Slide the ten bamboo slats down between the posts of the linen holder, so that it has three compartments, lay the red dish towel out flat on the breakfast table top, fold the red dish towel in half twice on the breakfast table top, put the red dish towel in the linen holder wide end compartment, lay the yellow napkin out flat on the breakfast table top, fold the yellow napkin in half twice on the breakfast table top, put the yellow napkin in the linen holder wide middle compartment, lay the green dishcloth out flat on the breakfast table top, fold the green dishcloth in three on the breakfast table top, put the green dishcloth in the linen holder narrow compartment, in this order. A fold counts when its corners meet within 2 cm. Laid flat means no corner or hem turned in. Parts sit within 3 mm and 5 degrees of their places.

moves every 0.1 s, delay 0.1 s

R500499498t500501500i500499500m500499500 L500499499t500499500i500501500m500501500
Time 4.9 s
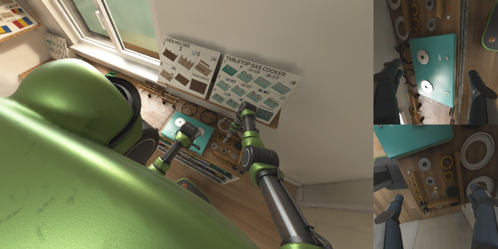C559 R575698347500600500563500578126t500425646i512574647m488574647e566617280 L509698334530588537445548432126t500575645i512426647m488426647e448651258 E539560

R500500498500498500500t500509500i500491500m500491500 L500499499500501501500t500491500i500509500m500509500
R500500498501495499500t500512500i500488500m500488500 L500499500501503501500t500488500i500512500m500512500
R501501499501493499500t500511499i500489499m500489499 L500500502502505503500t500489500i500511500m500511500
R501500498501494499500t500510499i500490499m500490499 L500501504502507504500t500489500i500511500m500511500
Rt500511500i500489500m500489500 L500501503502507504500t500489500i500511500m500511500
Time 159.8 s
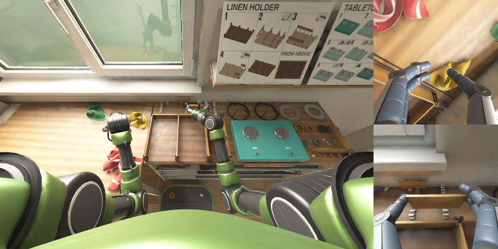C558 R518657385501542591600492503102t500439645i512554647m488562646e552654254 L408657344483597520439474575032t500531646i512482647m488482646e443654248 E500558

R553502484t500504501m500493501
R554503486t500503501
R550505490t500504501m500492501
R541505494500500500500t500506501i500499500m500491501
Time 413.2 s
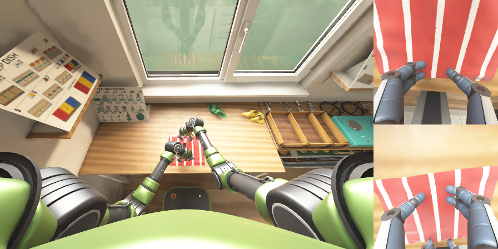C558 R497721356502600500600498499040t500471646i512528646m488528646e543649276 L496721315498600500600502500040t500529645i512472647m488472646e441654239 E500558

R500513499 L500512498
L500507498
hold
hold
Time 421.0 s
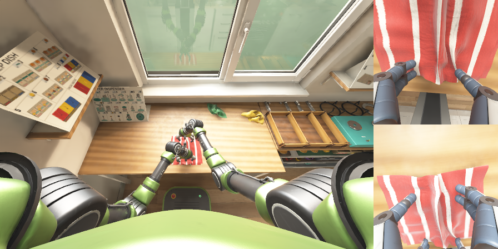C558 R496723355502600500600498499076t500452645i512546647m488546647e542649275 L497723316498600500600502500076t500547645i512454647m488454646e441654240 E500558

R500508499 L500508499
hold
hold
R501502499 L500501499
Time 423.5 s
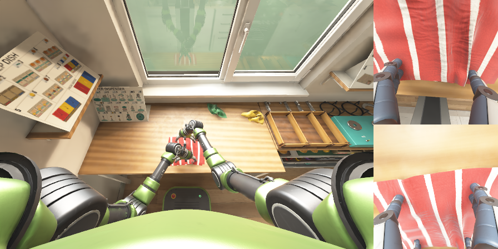C558 R496726355501600501600499499126t500425645i512574647m488574646e542649276 L497726316499600500600501500126t500574645i512427647m488427647e441654240 E500558

R500480500 L500479499t500499501
R499478500t500499500 L500478499t500501500
R499483500t500497499 L500483498
hold
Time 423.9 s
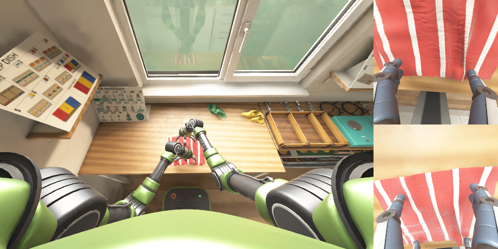C558 R496721355502600501600498499126t500428647i512574647m488574646e543649275 L496721315498600500600502500126t500573646i512427647m488427647e440654239 E500558

Rt500498499
hold
hold
hold
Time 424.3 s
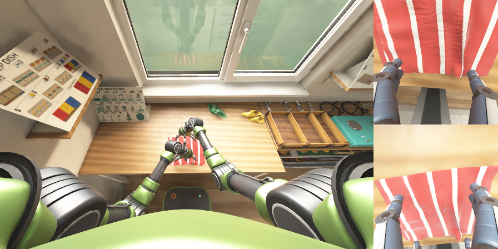C558 R496719355502600500600498499126t500425646i512574647m488574646e543649275 L496718315498600500600502500126t500574646i512427647m488427647e440654239 E500558

hold
R505498497t500504500i500496500m500495500 L498500499t500497500i500504500m500504500
R511497494t500505500i500495500 L496500499t500496500i500505500m500505500
R519497491t500505500m500495500 L491500498i500504500
R526496488t500504500i500496500m500495500 L488499498t500496500i500504500m500504500
R533496485500500501500t500504500i500496500m500495500 L483499498500500499500i500504500m500504500
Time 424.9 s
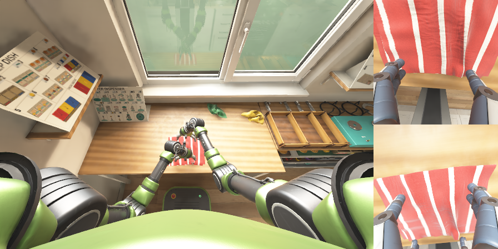C558 R498718354502600501600498499122t500430646i512569647m488569647e544650273 L495718315498600500600502500121t500570646i512432647m488432647e440654238 E500558

R539496482t500504500i500496500m500495500 L480498497t500496500i500504500m500504500
R543495479t500504500i500496500m500496500 L477498497t500497499i500504499m500504499
R545495477t500504500i500496500m500496500 L476497497t500497499i500504499m500504499
R541495472t500504500i500497500m500496500 L476498498t500496500i500504500m500504500
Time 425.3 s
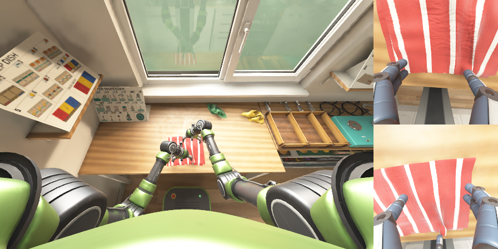C558 R509717349501600501600499499111t500435646i512564647m488562647e549652266 L490718315499600500600501500111t500565646i512437647m488437647e439654235 E500558

R535497467500500500500t500504500i500497500m500496500 L476498498500500500500t500495500i500505500m500505500
R524500461t500504500i500497500m500495500 L476499498t500495500i500506500m500506500
R513503456t500504500i500497500m500495500 L476500497t500495500i500505500m500505500
R506504452t500504500i500496500m500495500 L476501497500500500500t500495500i500505500m500505500
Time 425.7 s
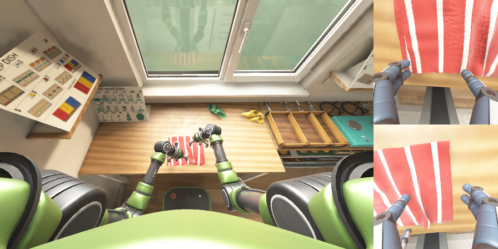C558 R520716342500600501600500499102t500440646i512560647m488558647e552654254 L483717314500600500600500500101t500561646i512442647m488442647e439653232 E500558

R502504449t500504500m500495500 L477504497t500495500i500506500m500505500
R502504449t500504500i500496500m500495500 L483509498t500495500m500505500
R502507452t500504500i500496500m500495500 L490515498500500500500t500495500i500506500m500505500
R503514464t500504500m500495500 L496518499t500495500i500506500m500505500
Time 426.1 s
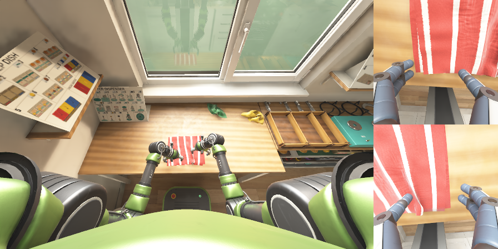C558 R523718325500600501600500499092t500445646i512556647m488551647e555654240 L475719314500600500600500500087t500554646i512450646m488449646e440653230 E500558

R502521478t500504500i500496500m500495500 L499517499t500495500i500506500m500505500
R501522490t500504500i500496500m500495500 L499514499t500495500i500505500m500505500
R501520496t500504500i500496500m500495500 L499511499t500495500i500505500m500505500
R500513498t500504500i500496500m500495500 L499507499t500495500i500505500m500505500
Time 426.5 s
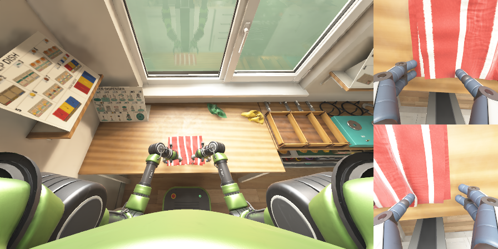C558 R523723316501600501600499499082t500450646i512551647m488546647e556653232 L474724314500600500600500500075t500548646i512456646m488455646e441653231 E500558

Rt500504500i500496500m500495500 Lt500495500i500505500m500505500
R500502499t500504500i500496500m500495500 L500501499t500495500i500505500m500505500
Rt500505500i500496500m500495500 Lt500495500i500505500m500505500
Rt500505500i500496500m500495500 Lt500495500i500505500m500505500
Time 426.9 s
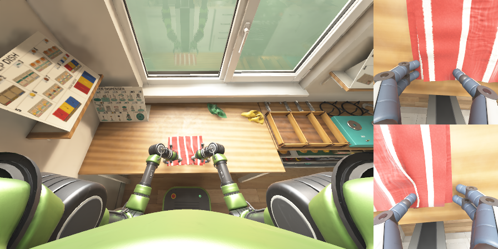C558 R523726316500600501600500499073t500453646i512547647m488540647e556653232 L473726314500600500600500500064t500542646i512462646m488460646e441653231 E500558

Rt500505500i500496500m500495500 Lt500495500i500505500m500505500
Rt500505500i500495500m500495500 Lt500495500i500505500m500505500
Rt500505500i500495500m500495500 Lt500495500i500505500m500505500
Rt500505500i500495500m500495500 Lt500495500i500505500m500505500
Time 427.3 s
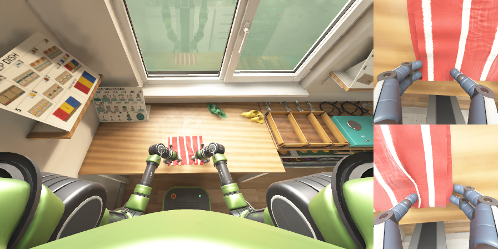C558 R523726316500600501600500499066t500456645i512542647m488534647e556653232 L474726314500600500600500500054t500537646i512467646m488466646e441653231 E500558

Rt500501500i500495500m500495500 Lt500495500i500505500m500505500
Ri500495500m500495500 Lt500495500i500505500m500505500
Ri500495500m500495500 Lt500495500i500505500m500505500
Rt500501501i500495500m500495500 Lt500499499i500505500m500505500
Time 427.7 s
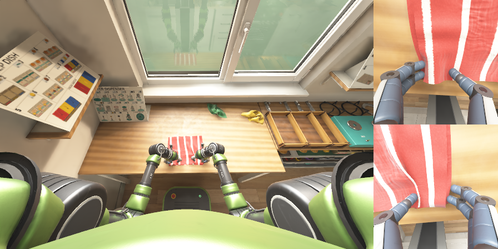C558 R523726316500600501600500499060t500455645i512536647m488529647e556653232 L474726314500600500600500500046t500535646i512472646m488471646e441653231 E500558

Ri500495500m500495500 Li500505500m500505500
Rt500501500i500494500m500495500 Li500505500m500505500
Ri500494500m500495500 Lt500499500i500505500m500505500
Rt500500499i500494500m500495500 Lt500500501i500505500m500504500
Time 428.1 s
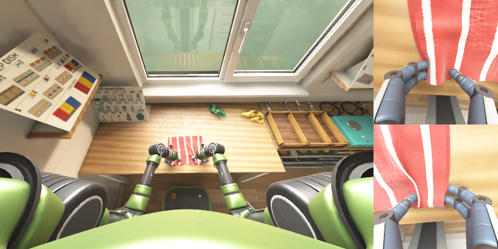C558 R523726316500600501600500499055t500455646i512531647m488523647e556653232 L473726314500600500600500500041t500535645i512477646m488477646e441653231 E500558

Rt500500501i500494500m500495500 Li500505500m500505500
Rt500500501i500494500m500495500 Li500505500m500504500
Ri500494500m500495500 Lt500500499i500505500m500504500
Ri500494500m500495500 Li500505500m500504500
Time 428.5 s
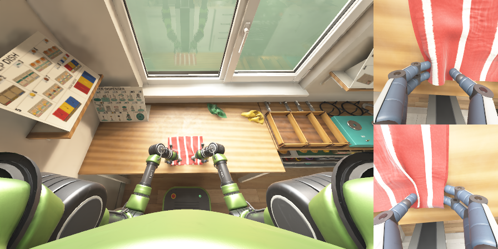C558 R523726316500600501600500499050t500454646i512524647m488517647e556653232 L473726314500600500600500500036t500536646i512483646m488482646e441653231 E500558

Ri500494500m500494500 Li500505500m500504500
Ri500494500 Li500505500m500504500
Ri500493500 Li500501500m500502500
Ri500493500 Lt500489499i500506498m500506498
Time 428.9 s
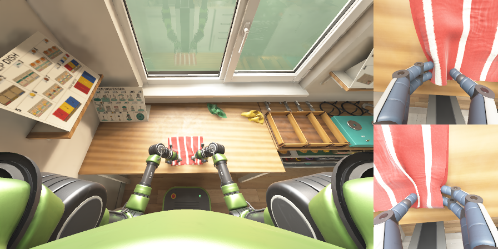C558 R523726316500600501600500499043t500454646i512518647m488512647e556653232 L473726314500600500600500500032t500536645i512488647m488487646e441653231 E500558

Rt500503500i500497499m500497499 Lt500477495i500514494m500514494
Rt500517498i500489495m500488495 Lt500467489i500522489m500521490
Rt500531495i500482491m500481491 Lt500470488i500519490m500519491
Rt500537492i500480490m500480489 Lt500476490i500513494m500513494
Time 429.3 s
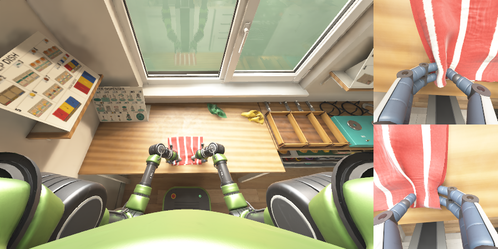C558 R523726316499600501600501499039t500453645i512511646m488507646e556653232 L474726314500600500600500500006t500523643i512501641m488500641e441653231 E500558

Rt500532491i500484492m500483492 Li500512495m500511495
Rt500526491i500488496m500487496 Lt500478491
Rt500523492i500491499 Li500513493m500510495
Rt500524491i500492498m500492497 Lt500476490i500513493m500510495
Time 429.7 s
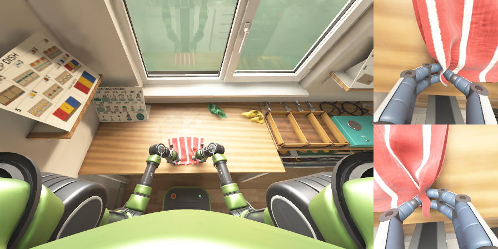C558 R523726316499600501600501499000t500472643i512492637m488488638e556653232 L474726314501600500600499500000t500521643i512503642m488505640e441653231 E500558

Rt500525491i500492498m500492497
Rt500526491i500492497 Li500513493
Rt500527490 Lt500475489m500510494
Rm500493496 Li500514493
R502502499500500500500t500525491i500496498m500497498 L497500499500500500500t500478491i500510495m500507496
R502502499500500502500t500513497i500515505m500516506 L496499499500500498500t500491497i500492501m500489503
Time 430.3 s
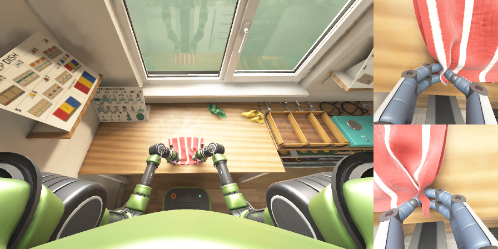C558 R523726316500600501600500499000t500471644i512488639m488486639e556653232 L474726314501600500600499500000t500522643i512504642m488506641e441653231 E500558

R501501499500500504500t500497501i500538508m500538509 L494499500500500496500t500509502i500472505m500471506
R501500498500500506500t500489502i500542507m500549507 L492498500500500493500t500517502i500466504m500465505
R499499498500500508500t500484502i500531503m500543502 L492498501500500492500t500519502i500466502m500472503
R499499498500500508500t500486501i500523500m500528499 L493498500500500492500t500511501i500479500m500479500
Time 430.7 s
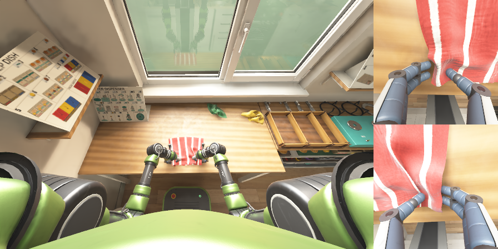C558 R523726316495600501600505499039t500466645i512522647m488523646e556653232 L472725314506600500600494500038t500532645i512477647m488477646e441653230 E500558

R499500498500500506500t500496500i500517499m500519499 L495499500500500494500
Rt500501500i500515499m500513499 Lm500493500
Ri500511500m500509500 Lm500496500
R501501499i500508500m500506500 Lm500496500
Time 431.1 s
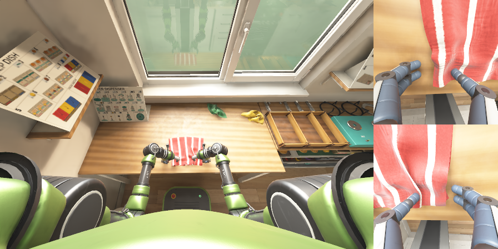C558 R522725316489599501599511499065t500460646i512540645m488544645e555653232 L471725314512599500599488500059t500539646i512463646m488464646e443653230 E500558

Rm500503501
Ri500504501m500501502 Lm500497501
Ri500502501m500499502 Lm500497501
Ri500500502m500498502
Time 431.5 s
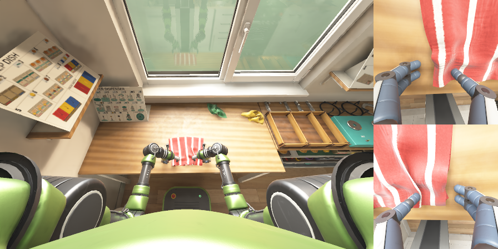C558 R522725316489599501599511499066t500461646i512543646m488545645e555653232 L471725314512599500599488500060t500539646i512463646m488462646e443653230 E500558

Ri500499501m500497501
Ri500498501m500496501
Ri500497501m500496501
Ri500497501m500495501
R499501499t500503500i500497500m500496500 L500499500t500497500i500503500m500502501
R499493499t500505500i500489500m500489500 L501489499t500495500i500505500m500505500
R499482499500500502500t500505500m500489500 L501478498501500499500t500495500
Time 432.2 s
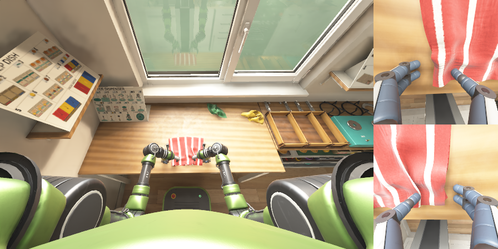C558 R523725316489599501599511499064t500461646i512542647m488542647e555653232 L471725314512599500599488500060t500539646i512462646m488462647e442653230 E500558

R500471501504503504500t500505500i500495500m500495500 L501469499505497497500t500495500i500505500m500505500
R501466502509506507500t500502499i500498499m500498499 L500466500510493494500i500502500m500502500
R501468502512509508500t500509498i500493498m500494498 L499470502513490492500t500490498i500508499m500508499
R501474502513511509500t500503500i500497500m500497500 L498475503513488491500t500497500i500502500m500502500
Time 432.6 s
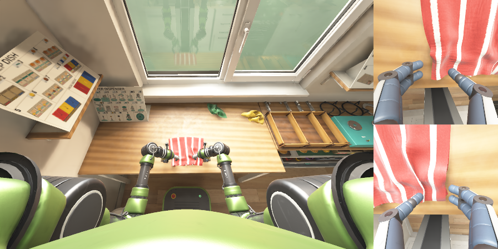C558 R523718316486599504599514497049t500467645i512533647m488533647e555653228 L471717314514599504599485502048t500533646i512468647m488467647e443652226 E500558

R500479503512512509500t500507499i500494499m500494499 L498480505512488491500t500502500
R500482505511513510500t500497501i500502501m500501501 L498484506511487491500t500504501
R500485506510513510500t500496501 L499486506511486491500
R500487507510514510500 L499487507511486491500i500499500m500499500
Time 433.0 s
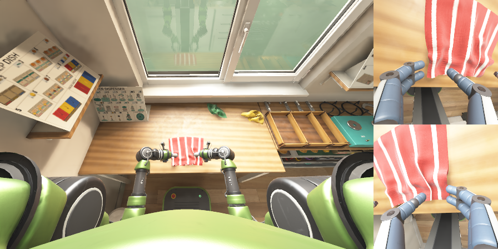C558 R522710318478596519596525488039t500472645i512528646m488528646e555651220 L471710316522596519596475512044t500531645i512470646m488470647e444650218 E500558

R501487507510514510500i500501500 L500488507511485491500
R502488507510515510500 L500489508511485490500
R501488508510515510500 L499489509511484490500
R500489510510516510500 L499490510511483490500
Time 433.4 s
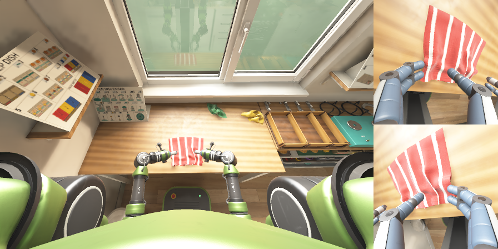C558 R522706320471590533590537477045t500468646i512531647m488530647e553649213 L471706319527590534590464523045t500532646i512469646m488469647e446648211 E500558

R500490511510517510500 L499491511510483490500
R500492511509517510500 L500492511510483490500
R500493511509517509500 L501493512509483491500
R500494512508518509500 L501494512508482491500
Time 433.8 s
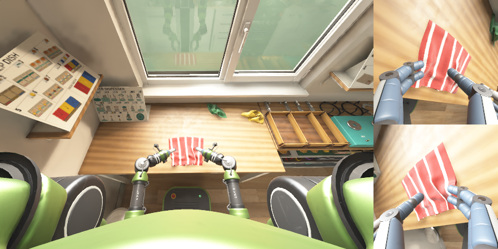C558 R522703324469583547580550466045t500468646i512531647m488530647e554646208 L471703323529582549580451534046t500532646i512469646m488469647e446646206 E500558

R501495512507518508500 L501496513507482492500
R501497513505518508500 L500498513506482492500
R501499514504518507500 L501499513505482493500
R500500516503518507500 L501499514503482494500
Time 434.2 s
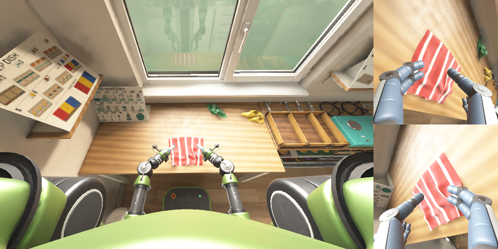C558 R523701329472576559567560456045t500468646i512531647m488530647e557645205 L471701327526575561567441544046t500532646i512469646m488469647e442644203 E500558

R500501516501518506500 L500500515501482495500
R501502517499518505500 L500501516499483495500
R501503517497518505500 L500502517498483496500
R500504517496518504500 L501503517496483496500
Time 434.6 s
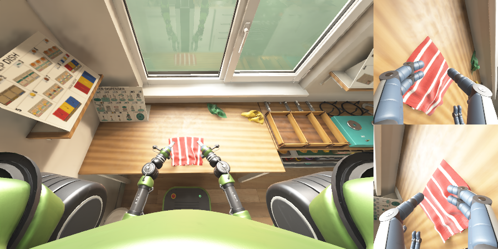C558 R523701334478573565553565445045t500468646i512531647m488530647e563646208 L471701332519572567554436554046t500532646i512469646m488469647e435645205 E500558

R500505517494518504500 L501505517493482497500
R500505517493518503500 L501506516492482497500
R500505516491518503500 L501505516491482497500
R499505516489518502500 L500505516490483497500
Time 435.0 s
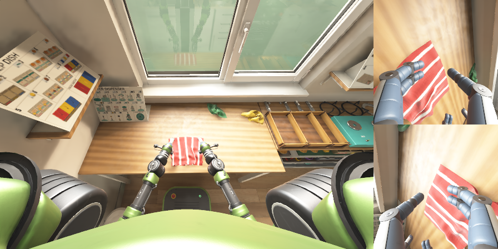C558 R523702339488575565538564433045t500468646i512531647m488530647e566648214 L471702338509575565539437567046t500532646i512469646m488469647e431647211 E500558

R499505515487517502500 L500505515488483497500
R499506515486516503500 L501506514486484497500
R499505514486516503500 L501506513485485497500
R499505513485515503500 L501506513485486497500
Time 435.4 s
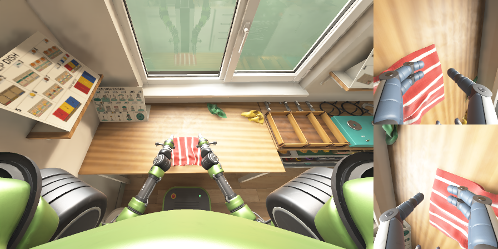C558 R523704344497583556522555420045t500468646i512531647m488530647e565651222 L471704342500582557523445580046t500532646i512469646m488469647e432650220 E500558

R499504513485514502500 L501505513484487497500
R499503513484513502500 L501504513484488497500
R499503512484511502500 L501503512484490497500
R500504512485510503500 L501503511484491497500
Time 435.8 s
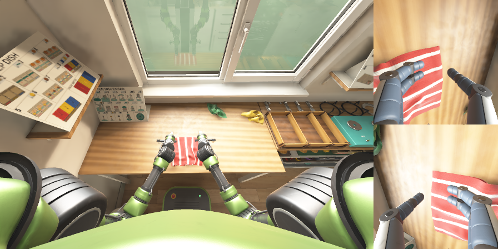C558 R523706348502591542507542409045t500468646i512531647m488530647e561653232 L471706346496591542509459591046t500532646i512469646m488469647e436653229 E500558

R500504511485509503500 L501503510485492497500
R500504510485508503500 L500503509485493497500
R500503508485507502500 L500503508486494498500
R500502508486506502500 L500503508486494498500
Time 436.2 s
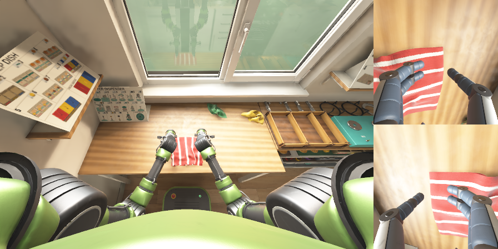C558 R523708352503597526496526404045t500468646i512531647m488530647e556654241 L471708349496597525499475597046t500532646i512469646m488469647e441654238 E500558

R500502508487506502500 L500502508486495498500
R500501508487505502500 L500501508487496497500
R500502507487505502500 L500501508487497497500
R500502506487504502500 L500501507487497497500
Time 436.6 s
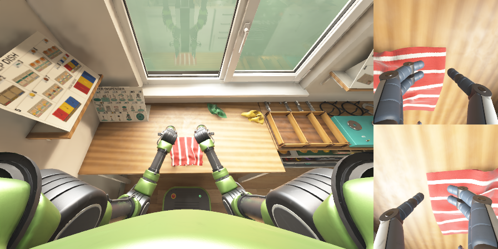C558 R523709354502599511489511401045t500468646i512531647m488530647e552654250 L471709352498599510493490599046t500532646i512469646m488469647e444654247 E500558

R500502504490503502500
L500500502
L500499500498499500500
hold
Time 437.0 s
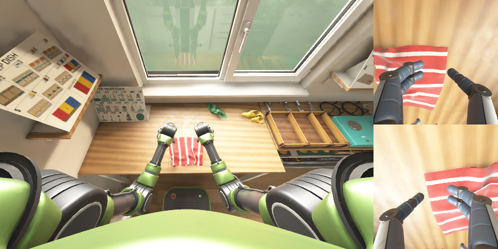C558 R523710355500600499485499401045t500468646i512531647m488530647e550654257 L471709353500600499490501600046t500532646i512469646m488469647e446654253 E500558

hold
L500500499
R500502499 L499503500
R500507498 L499508500
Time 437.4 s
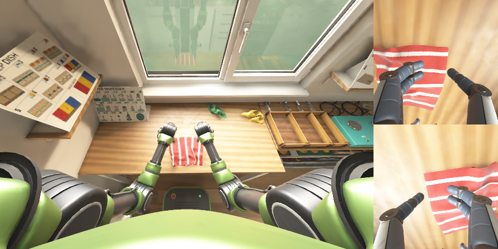C558 R523710355500600498485498401045t500468646i512531647m488530647e550654257 L471709353500600498490502599046t500532646i512469646m488469647e446654254 E500558

R500513497 L499515500
R499521496 L500523499
R498526497 L500529499
R499531497 L500533499
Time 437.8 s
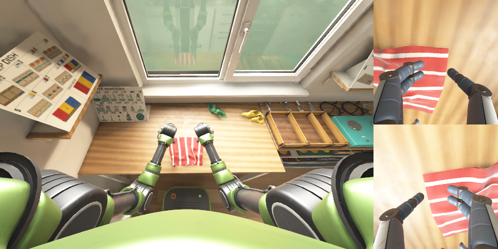C558 R523713355500600498485498401045t500468646i512531647m488530647e550654257 L471713353500600498490502599046t500532646i512469646m488469647e446654255 E500558

R500530498 L500531500
R501526499 L500527500
R500519500 L500519501
R500511500 L500511500
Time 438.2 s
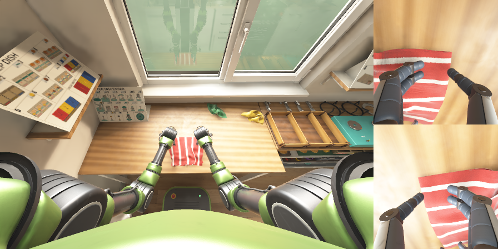C558 R523723354500600498485498401045t500468646i512531647m488530647e549654257 L471723353500600498490502599046t500532646i512469646m488469647e447654256 E500558

hold
hold
hold
R500501500 L500503499t500501500
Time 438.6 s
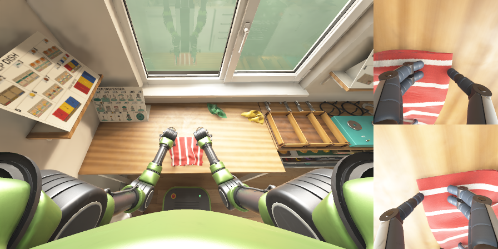C558 R523726355500600498485498401045t500468646i512531647m488530647e549653258 L471726354500600498490502599046t500532646i512469646m488469647e447654257 E500558

R500502500
hold
Li500501501m500501500
L500503499
Rm500501500
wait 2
R500502496t500505500i500495500m500495500 L500503496t500495500i500505500m500505500
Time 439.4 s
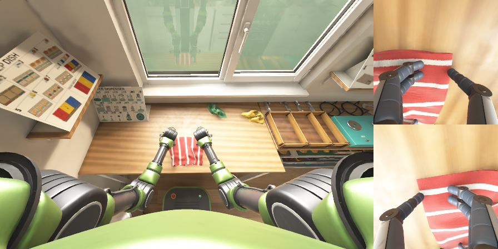C558 R523726355500600498485498401046t500468646i512531646m488531647e549653259 L471726355500600498490502599046t500532645i512468646m488469646e447654257 E500558

R500502493 L500503493
R500503490t500505500m500495500 L501503489t500495500m500505500
R500503489t500505500i500495500m500495500 L501502487t500495500i500505500m500505500
R500503488t500505500i500496500m500495500 L501502487t500495500i500504500m500504500
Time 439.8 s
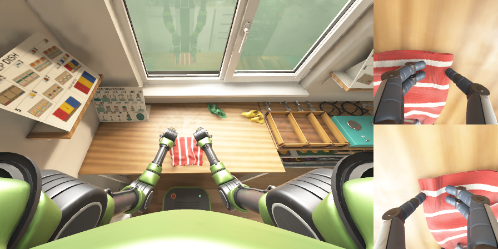C558 R523726354500600499485498401036t500473646i512526646m488526646e549654258 L471726353500600498490502599036t500527645i512474646m488474646e447654256 E500558

R500503488t500505500i500496501m500496500 L501502488t500495500i500503501m500504501
Rt500505500i500497501m500496501 Lt500495500i500503501m500504501
Rt500505500i500497501m500496501 Lt500495500i500503501m500504501
Rt500505500i500497501m500496501 Lt500495500i500503501m500504500
